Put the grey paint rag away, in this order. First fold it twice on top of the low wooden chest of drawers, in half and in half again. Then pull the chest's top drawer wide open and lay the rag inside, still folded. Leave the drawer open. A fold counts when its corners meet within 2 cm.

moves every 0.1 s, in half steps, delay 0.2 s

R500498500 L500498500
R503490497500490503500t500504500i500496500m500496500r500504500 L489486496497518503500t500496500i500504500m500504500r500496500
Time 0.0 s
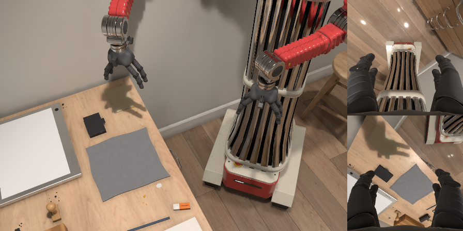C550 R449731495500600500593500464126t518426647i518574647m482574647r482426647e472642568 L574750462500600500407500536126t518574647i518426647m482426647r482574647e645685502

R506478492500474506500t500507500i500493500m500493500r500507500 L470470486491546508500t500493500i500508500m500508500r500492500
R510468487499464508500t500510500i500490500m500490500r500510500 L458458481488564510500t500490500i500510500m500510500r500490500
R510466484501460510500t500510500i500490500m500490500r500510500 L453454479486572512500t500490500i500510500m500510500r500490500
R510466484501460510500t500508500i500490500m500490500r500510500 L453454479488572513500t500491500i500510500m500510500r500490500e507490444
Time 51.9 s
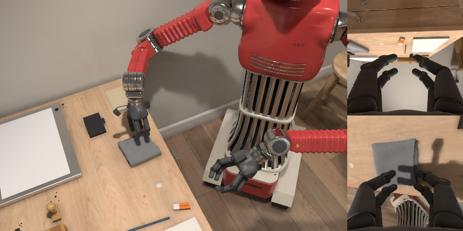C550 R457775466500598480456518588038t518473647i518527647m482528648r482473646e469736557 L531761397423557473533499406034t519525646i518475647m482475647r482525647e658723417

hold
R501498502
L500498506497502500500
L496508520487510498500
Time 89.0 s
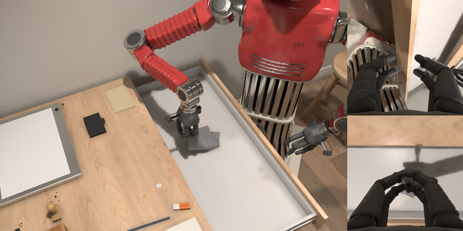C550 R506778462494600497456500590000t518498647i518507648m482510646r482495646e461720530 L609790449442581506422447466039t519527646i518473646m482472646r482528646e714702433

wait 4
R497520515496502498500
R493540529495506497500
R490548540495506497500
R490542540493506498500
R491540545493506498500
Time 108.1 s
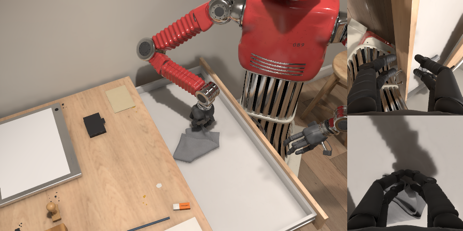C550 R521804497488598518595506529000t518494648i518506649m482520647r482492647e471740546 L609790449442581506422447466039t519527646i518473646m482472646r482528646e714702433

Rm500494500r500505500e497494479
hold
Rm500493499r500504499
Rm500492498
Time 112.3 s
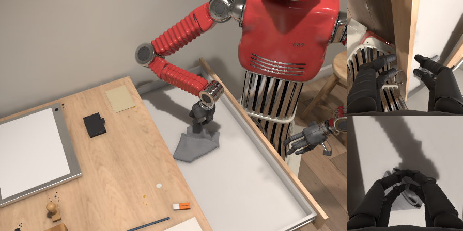C550 R518794492478595521591512540000t518497647i518506649m482514647r482497648e469738533 L609790449442581506422447466038t519527646i518473646m482472646r482528646e714702433

R485436458501474520500e487428408 Lt500499501i500501501m500501501r500499501
R485440460503474519500e490418411 Lt500495499i500508499m500508499r500492499
R483436459501474520500e495410415 Lt500504502i500493503m500493503r500507503
R484430456501472520500e502402419 Lm500495501
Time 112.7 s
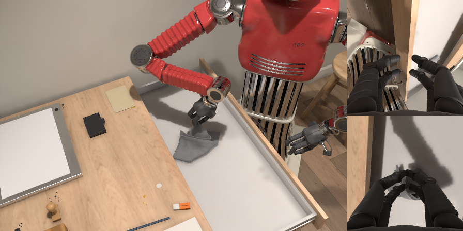C550 R515781482460591515579525557000t518497647i518506649m482514647r482497648e467723513 L609790449442581506422447466026t519522646i518480645m482480645r482520645e714702433

R485420455501470520500e507398428
R488414455501468520500e512396437 Li500497500r500503500
R491408455498466520500e517396449
R491406455498466520500e516388460
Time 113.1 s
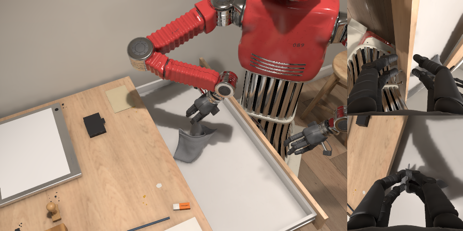C550 R511765472445584505560535572000t518497647i518506649m482514647r482497648e468702498 L609790449442581506422447466033t519525647i518476647m482476647r482525647e714702433

R492408457500466518500e519376470
R489406457500466518500e527364482
R485406458501470517500e527364501
R482408460503472516500e531368515
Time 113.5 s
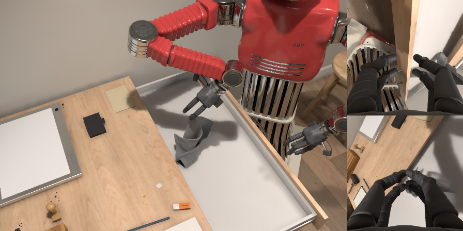C550 R508746462435575490535542584000t518497647i518506649m482513647r482497648e472676492 L609790448442581506422447466033t519525647i518475646m482475647r482525646e714702433

R479406460506472516500e535370528
R478406459507474515500e527396538 L499500508
R476406460507476515500e512430542 L492506528
R473408462506474516500e499454545 L485514550
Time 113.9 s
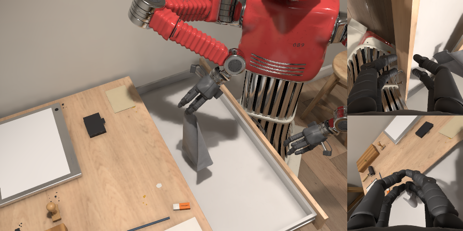C550 R505729454430569480515542590000t518497647i518506649m482513646r482497648e477656495 L609790449442581506422447466033t519525647i518475646m482475647r482525646e714702433

R472408461506474516500m500460474e495466546 L483518557
R469410458506474516500e494472545 L481518558
R460420456506476516500e491480545 L483518557
R448430455506482513500 L481518558
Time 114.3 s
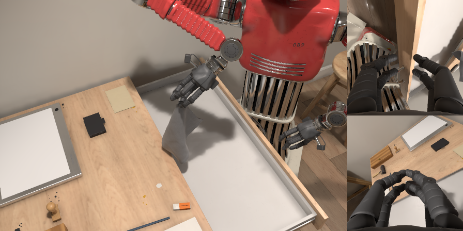C550 R498708444428562469492537593000t518497647i518506649m482513646r482497648e478643507 L606794460442581506422447466033t519525647i518475646m482475647r482525646e710711432

R438448455506494508500e484508521 L484518558
R434462454507506502500e487516503 L484518558
R430478455506512500500e492516494 L483518557
R424486454504512499500e497512490 L481518558
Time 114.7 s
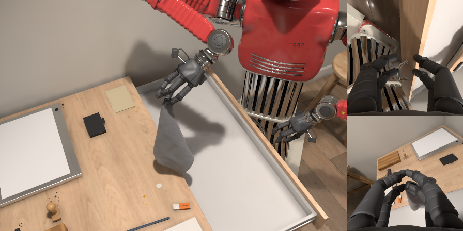C550 R486697434426559468485532594000t518497647i518506649m482513646r482497648e475643512 L602798471442581506422447466033t519525647i518475646m482475647r482525646e705723432

R421488457504512499500 L481518558
R422488458504512499500 L483518557
R424492457506512500500 L484520558
R433492462504510499500 L485516550
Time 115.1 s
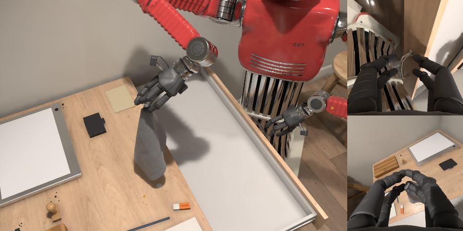C550 R471695426425561476493528596000t518497647i518506649m482513646r482497648e475645510 L598802482442581506422447466033t519525647i518475646m482475647r482525646e700732434

R461492478 L490508532
hold
hold
hold
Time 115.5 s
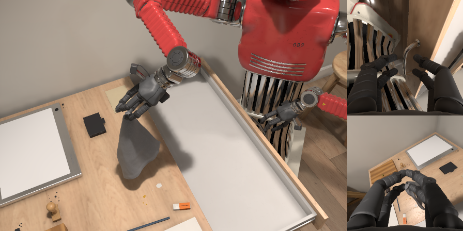C550 R460694420424563483499525597000t518497647i518506649m482513646r482497648e475647506 L596805490442581506422447466033t519525647i518475646m482475647r482525646e694742438

hold
hold
hold
hold
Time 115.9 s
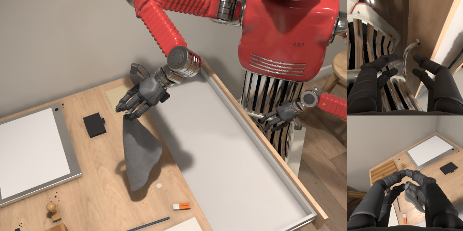C550 R460694420424562482499526597000t518497647i518506649m482513646r482497648e475647506 L596805490442581506422447466033t519525647i518475646m482475647r482525646e694742438

hold
hold
hold
hold
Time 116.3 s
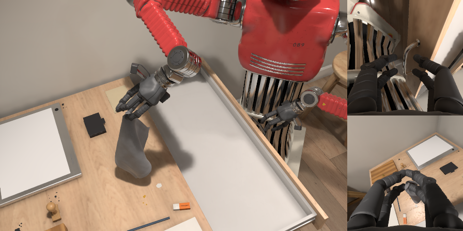C550 R460694420424562482499526597000t518497647i518506649m482513646r482497648e475647506 L596805490442581506422447466033t519525647i518475646m482475647r482525646e694742438

hold
hold
hold
hold
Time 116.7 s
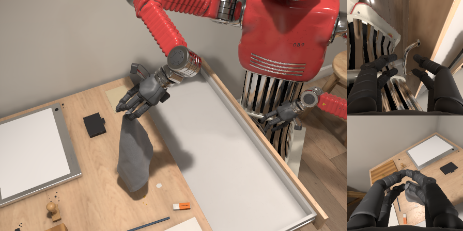C550 R460694420424562482499526597000t518497647i518506649m482513646r482497648e475647506 L596805490442581506422447466033t519525647i518475646m482475647r482525646e694742438

hold
hold
hold
hold
